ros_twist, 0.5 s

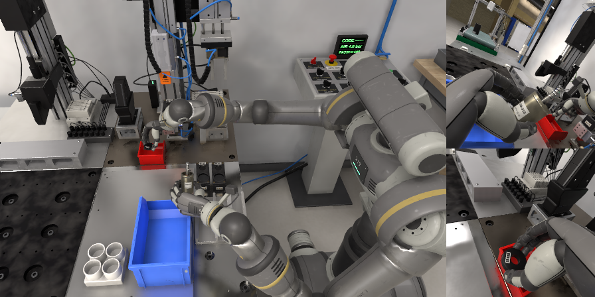R 763 -299 93, 28 25 -92, 64 -77 -2, 27, tips 13 19 104, 19 59 106, 5 58 105, -9 36 47, -18 35 43. L 623 -37 179, 13 -95 -29, -99 -9 -15, 28, tips 12 -18 104, 17 -59 105, 4 -59 105, -10 -59 102, -23 -54 92. Camera 562 535 836, -5 -73 -68, -100 6 0

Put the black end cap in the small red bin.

right_twist: {linear: {x: 0.022, y: -0.080, z: -0.121}, angular: {x: -0.06, y: 0.04, z: -0.13}}
right_gripper: {position: 0.013}
right_thumb: {thumb_x: 0.000, thumb_y: 0.000, thumb_z: 0.000}
right_index: {index_x: 0.000, index_y: 0.000, index_z: 0.000}
right_middle: {middle_x: 0.000, middle_y: 0.000, middle_z: 0.000}
right_ring: {ring_x: 0.000, ring_y: 0.000, ring_z: 0.000}
right_little: {little_x: 0.000, little_y: 0.000, little_z: 0.000}
left_twist: {linear: {x: 0.000, y: 0.000, z: 0.000}, angular: {x: 0.00, y: 0.00, z: 0.00}}
left_gripper: {position: 0.013}
left_thumb: {thumb_x: 0.000, thumb_y: 0.000, thumb_z: 0.000}
left_index: {index_x: 0.000, index_y: 0.000, index_z: 0.000}
left_middle: {middle_x: 0.000, middle_y: 0.000, middle_z: 0.000}
left_ring: {ring_x: 0.000, ring_y: 0.000, ring_z: 0.000}
left_little: {little_x: 0.000, little_y: 0.000, little_z: 0.000}
